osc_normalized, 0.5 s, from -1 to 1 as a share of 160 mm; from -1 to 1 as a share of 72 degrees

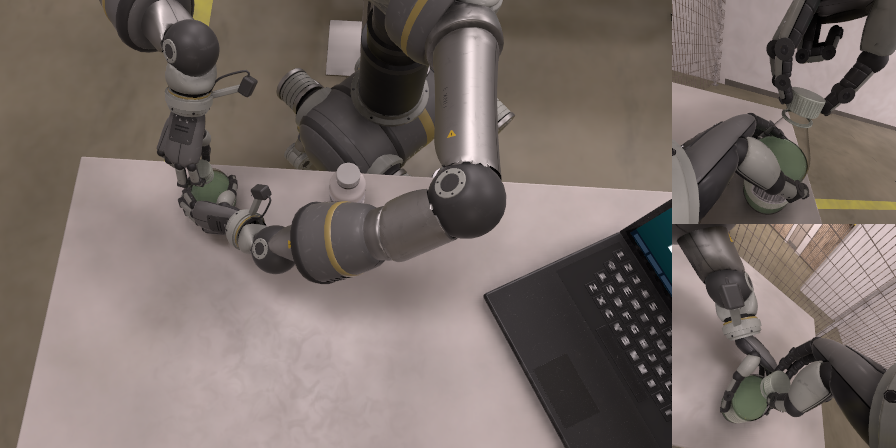R 576 94 140, 0 0 -100, 85 53 0, 23, tips 13 20 104, 21 57 105, 4 56 105, -8 36 48, -18 35 43. L 570 83 53, -46 -73 -50, -85 53 0, 55, tips 13 -4 105, 18 -70 105, 4 -73 105, -10 -75 102, -23 -73 92. Camera 685 528 1012, -22 -25 -94, -75 66 1

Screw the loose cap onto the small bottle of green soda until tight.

[0.002, -0.001, -0.034, 0.000, 0.000, 0.000, 0.79, 0.000, 0.000, 0.000, 0.000, 0.000, 0.000, 0.000, 0.000, 0.000, 0.000, 0.000, 0.000, 0.000, 0.000, 0.000, 0.000, 0.000, 0.000, 0.000, 0.000, 0.000, 0.01, 0.000, 0.000, 0.000, 0.000, 0.000, 0.000, 0.000, 0.000, 0.000, 0.000, 0.000, 0.000, 0.000, 0.000, 0.000]
